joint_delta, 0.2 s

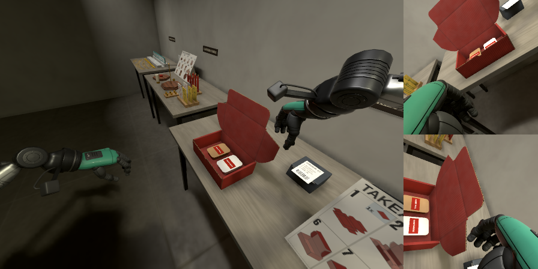R joints 94 81 -74 136 66 -89 66, 411 -270 1106, 0 -4 -100, 97 -23 1, 56, tips 15 12 125, 21 84 125, 4 83 126, -13 83 122, -28 85 109. L joints 7 64 -7 114 90 -57 -37, 438 245 943, 10 -14 -99, -56 81 -17, 21, tips 15 -29 124, 21 -65 125, 4 -65 125, -13 -65 121, -27 -67 109. Torso joints 301. Base. Head -5 35. Camera 118 -7 1368, 77 -7 -63, -9 -100 1

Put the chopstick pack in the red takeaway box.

R501585521509520493492492t500504499i500497500m500498499r500498500l500498500 Lt500500500i500500500m500500500r500500500l500500500 B500500500
